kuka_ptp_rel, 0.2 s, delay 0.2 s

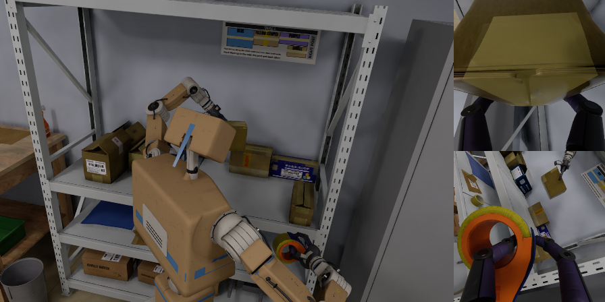R joints 28 60 -44 101 -25 37 78, 406 -173 104, 26 96 -10, 51 -5 86, 20, tips 0 -23 146, 0 13 146. L joints 142 61 -109 72 -77 28 -11, 504 445 352, 61 -35 -71, 50 86 0, 97, tips 0 58 146, 0 -55 147. Torso joints 485. Base. Camera -473 -820 976, 55 71 -43, 81 -58 7

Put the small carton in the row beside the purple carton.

R: PTP_REL {A1 -0.23, A2 0.17, A3 0.11, A4 0.45, A5 0.18, A6 -0.22, A7 0.07}
R: GRIP(4.8)
L: PTP_REL {A1 0.24, A2 0.31, A3 0.05, A4 0.28, A5 -0.19, A6 -0.05, A7 -0.04}
L: GRIP(82.2)
SET_base({forward 36.9, left -25.5, turn_left -4.40})
